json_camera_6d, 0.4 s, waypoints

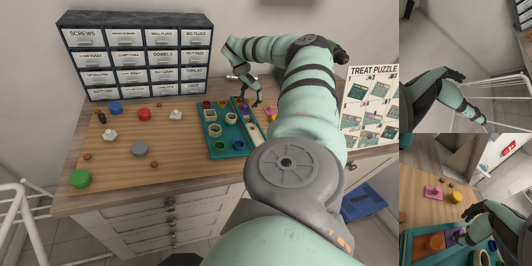R 193 -123 710, -6 72 69, 77 47 -42, 38, tips 13 14 104, 20 64 105, 5 65 105. L -477 37 83, -8 70 71, 78 49 -39, 81, tips 13 10 103, 18 -89 104, 3 -90 105. Base. Head -52 42. Camera 490, 8 -69 -72
{"right": {"position": [0.193, -0.123, 0.710], "rotation": [0.630, -0.510, 0.586, 0.774, 0.470, -0.423], "gripper": 0.038, "thumb": [0.013, 0.014, 0.104], "index": [0.020, 0.064, 0.105], "middle": [0.005, 0.065, 0.105]}, "left": {"position": [-0.477, 0.037, 0.083], "rotation": [0.621, -0.527, 0.580, 0.780, 0.488, -0.392], "gripper": 0.081, "thumb": [0.013, 0.010, 0.103], "index": [0.018, -0.089, 0.104], "middle": [0.003, -0.090, 0.105]}, "base": [0.000, 0.000, 0.000], "head": [-0.899, 0.738]}

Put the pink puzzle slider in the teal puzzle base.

{"right": {"position": [0.245, -0.136, 0.724], "rotation": [0.395, -0.631, 0.667, 0.917, 0.317, -0.243], "gripper": 0.038, "thumb": [0.012, 0.014, 0.104], "index": [0.020, 0.064, 0.105], "middle": [0.005, 0.065, 0.105]}, "left": {"position": [-0.476, 0.037, 0.083], "rotation": [0.622, -0.528, 0.578, 0.779, 0.488, -0.393], "gripper": 0.081, "thumb": [0.013, 0.010, 0.103], "index": [0.018, -0.089, 0.104], "middle": [0.003, -0.090, 0.105]}, "base": [0.000, 0.000, 0.000], "head": [-0.897, 0.737]}
